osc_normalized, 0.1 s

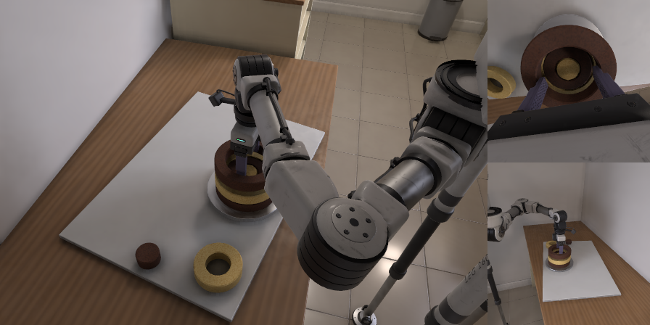R 604 33 118, 0 0 -100, 0 -100 0, 81. Base. Camera 432 614 732, 21 -66 -72, -94 -33 3

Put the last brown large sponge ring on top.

[-0.001, 0.001, -0.022, 0.000, 0.000, 0.000, -0.58, 0.000, 0.000, 0.000]
